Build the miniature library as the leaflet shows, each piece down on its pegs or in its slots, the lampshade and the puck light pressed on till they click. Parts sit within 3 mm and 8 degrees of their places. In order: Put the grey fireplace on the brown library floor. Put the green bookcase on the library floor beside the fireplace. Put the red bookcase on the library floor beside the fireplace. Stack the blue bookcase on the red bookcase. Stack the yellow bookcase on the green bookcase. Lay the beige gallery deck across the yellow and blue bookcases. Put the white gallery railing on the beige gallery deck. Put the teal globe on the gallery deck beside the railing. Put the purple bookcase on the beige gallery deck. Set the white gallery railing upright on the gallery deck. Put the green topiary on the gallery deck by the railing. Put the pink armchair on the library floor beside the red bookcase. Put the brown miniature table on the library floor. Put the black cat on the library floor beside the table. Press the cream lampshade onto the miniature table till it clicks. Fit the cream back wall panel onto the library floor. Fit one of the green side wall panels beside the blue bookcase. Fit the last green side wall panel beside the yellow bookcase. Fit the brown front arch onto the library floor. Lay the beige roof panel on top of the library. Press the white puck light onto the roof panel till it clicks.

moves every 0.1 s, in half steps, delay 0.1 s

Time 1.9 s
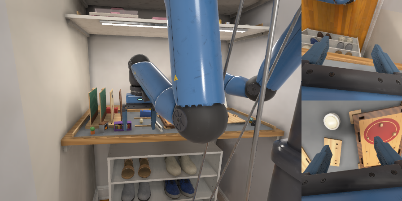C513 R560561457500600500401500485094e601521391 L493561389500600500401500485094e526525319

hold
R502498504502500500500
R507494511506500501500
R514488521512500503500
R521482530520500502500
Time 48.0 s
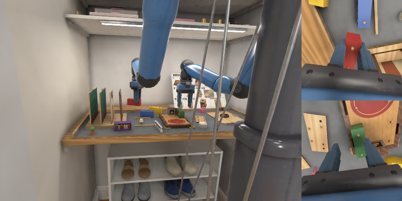C513 R554561476500600501400500491053e598522411 L483560492499600500470500405029e500514415

R578504499500516498500 L536500476500532500500
R576502500500516498505 L536502476500532500500
R576504496500518498500 L534500478500532500500
R576506494500518498506 L534498478498534500500
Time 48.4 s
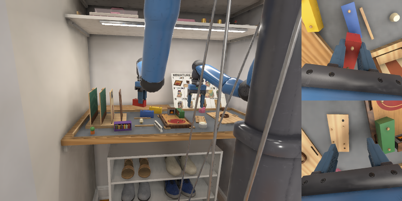C513 R573561476500600501400500505064e607526405 L492560486499600501444500417029e505519408

R576508494498516500500 L534498478498534500500
R576508496498516500504 L536498478500532500500
R566506497500514498500 L536500478500532500500
R552502494500512498500 L536502476500532500500
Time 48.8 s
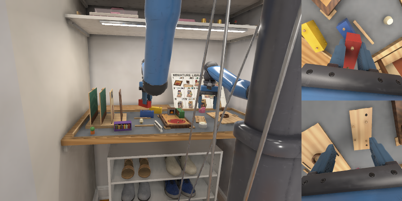C513 R588563475499600500401499516074e612527402 L499560482499600500427499432029e507520405

R536500496500508498500 L534502476498532498500
R522500498500504498500 L534500476500532498500
L534500476500532500500
R502500500500500500504 L536500476500534500500
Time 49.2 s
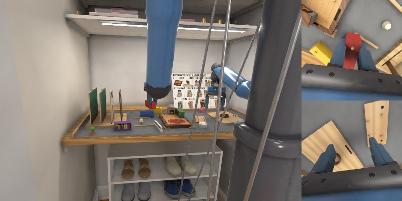C513 R597564474500600499403501523074e614527399 L507560476499600500411500455029e510523399

L538498476500534500500
L538500478500532500500
L540510482498526500500
R500498500500500500497 L543520485498520500500
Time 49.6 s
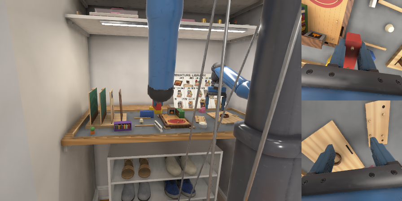C513 R597564474500600499403500523078e614527399 L516561471499600500402499479029e513525394

L541528491500512500500
L538534498
R500500500500500500507 L528530501
L518520502
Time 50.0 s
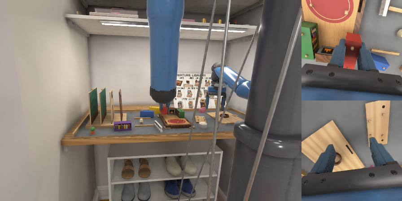C513 R597563474500600499403500523075e614527399 L524566470499600500401499486029e514525393

L508508501
hold
hold
hold
hold
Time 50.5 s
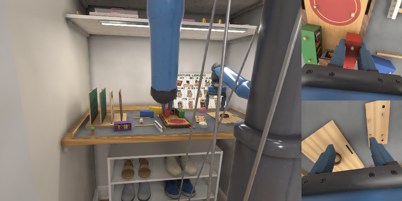C513 R597564474500600499403500523075e614527399 L526569470499600500401499486029e515525393

L500502500
L500504500502500500500
hold
L500502500502500500500
hold
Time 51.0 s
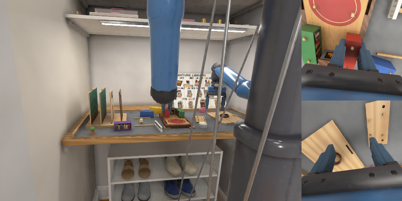C513 R597564474500600499403500523075e614527399 L526570470499600501401499486029e515525392

hold
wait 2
L500502500
L500504500
L500506498
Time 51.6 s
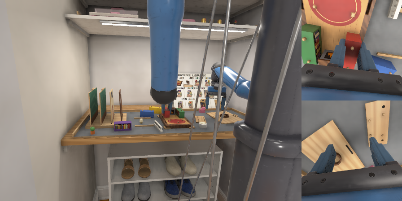C513 R597564474500600499403500523075e614527399 L526570471499600501401499486029e515525392

L500506498
L500504500
L500504500
L500506500
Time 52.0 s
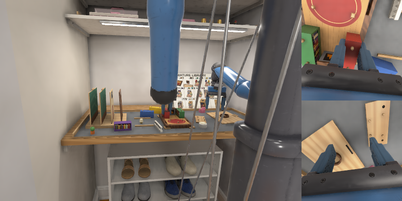C513 R597564474500600499403500523075e614527399 L526572470499600501401499486029e515525392

hold
hold
L500504500
hold
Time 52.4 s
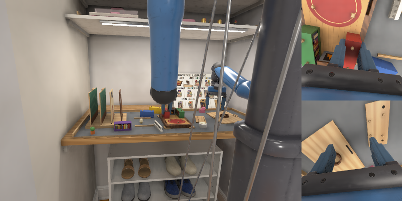C513 R597563474500600499403500523075e614527399 L526572470499600501401500486029e515525392

hold
L500506500
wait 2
L500500500
hold
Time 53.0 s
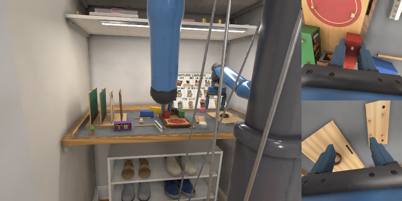C513 R597563474500600499403500523075e614527399 L526572470499600501401500486029e515525392

hold
hold
hold
hold
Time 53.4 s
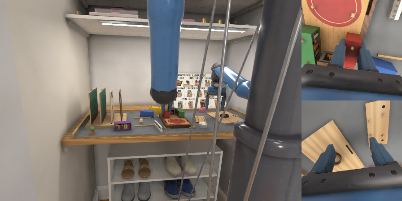C513 R597563474500600499403500523075e614527399 L526572470499600501401499486029e515525392

hold
hold
L500500500500500500515
hold
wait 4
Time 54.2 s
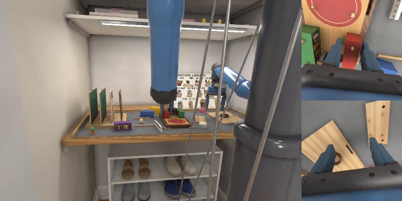C513 R597564474500600499403500523075e614527399 L526572470499600501401499486044e515525392

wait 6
L500496500
L498490500
L498480500
L496464500500498500500
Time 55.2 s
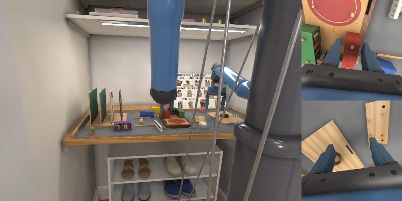C513 R597564474500600499403500523075e614527399 L526570470499600501401499486044e515525392

L492458503500494500500
L487472505500482500500
L481490508500472498500
L477500511500468498500
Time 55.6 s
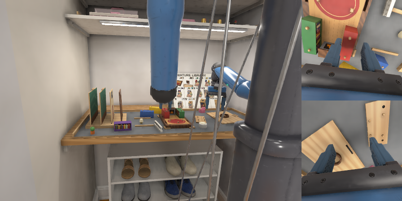C513 R597564474500600499403500523075e614527399 L524563471499600502403500476044e514525394

L477502511498468500500
L479502510498468500500
L479502510500468500500
L479502510500468500500
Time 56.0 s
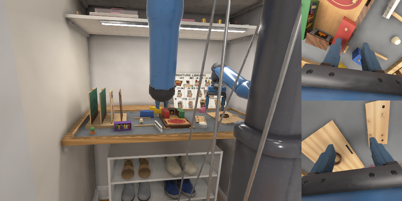C513 R597564474500600499403500523075e614527399 L519564474500600500412500453044e513524396

L479500512500468500500
L479500512500468500500
L479502510500468500500
L479502510500468500500
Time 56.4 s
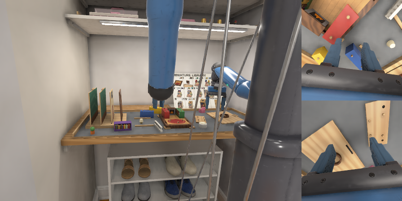C513 R597564474500600499403500523075e614527399 L513564477500600500428500430044e512523399

L479502510500468500500
L479502510500468500500
L479502512500468500500
L479502512500468500500
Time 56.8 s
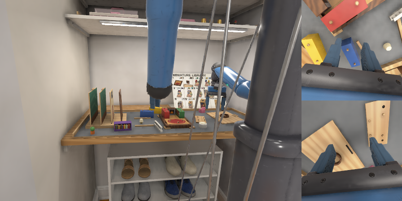C513 R597564474500600499403500523075e614527399 L509565479500600500445500416044e511522400

L477502511500466500500
L477502511500468500500
L479502510500468500500
L479502510500468500500
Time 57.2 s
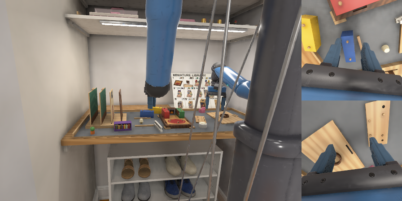C513 R597564474500600499403500523075e614527399 L504565482500600500468500405044e509521403

L479504508500470500500
L481514508500472500500
L483526508500478500500
L487538505500488500500
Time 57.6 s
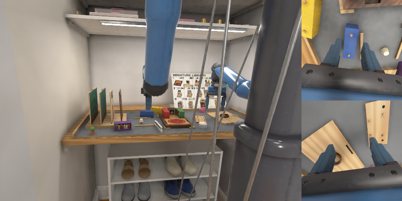C513 R597564474500600499403500523075e614527399 L500568484500600499491499400044e507520405

L490546505
L494538503
L498522500
L500510500
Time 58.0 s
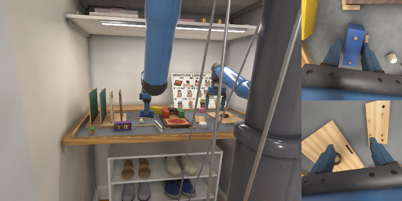C513 R597564474500600499403500523075e614527399 L498577485501600499494499400044e507520405

L500502500
hold
L500498500502500500495
hold
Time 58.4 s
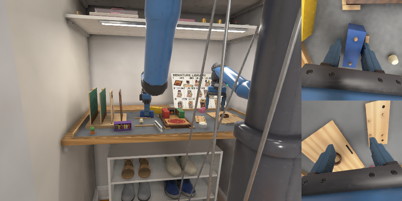C513 R597564474500600499403500523075e614527399 L498577485500600500494500400044e507520405

hold
hold
L500500500500500500495
L500500500500500500495
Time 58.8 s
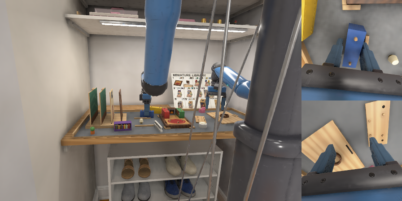C513 R597564474500600499403500523075e614527399 L498577485501600500494500400037e507520405

L500498500500500500495
L500498498500500500495
L500500498500500500495
L500500500500500500495
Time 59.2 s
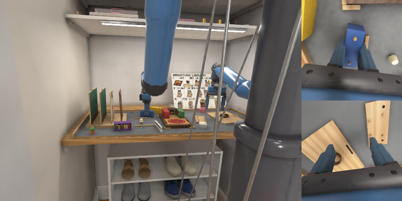C513 R597564474500600499403500523075e614527399 L498577484501600500494500400030e507520405

L500500500
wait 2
L500488500
L502474500
L504456498
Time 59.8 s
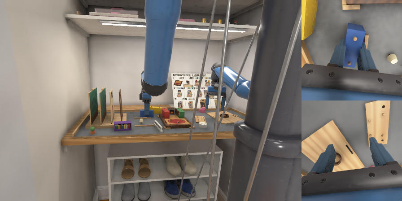C513 R597564474500600499403500523075e614527399 L498576484501600500494500400029e507520405

L506442495
L508444495498508500500
L510456495498516500500
L513472495500524500500
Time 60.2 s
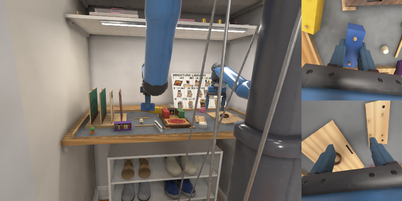C513 R597563474500600499403500523075e614527399 L499564484500600500490500401029e507520405

L517488494500530500500
L519494494500532500500
L517494494500532500500
L517494492500532500500
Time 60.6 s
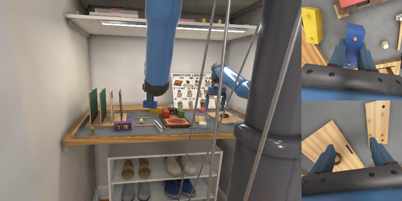C513 R597564474500600499403500523075e614527399 L503561482500600500468500405029e508520405

L519496492500532500500
L519496494498532500500
L517494494498532500500
L517494492500532500500
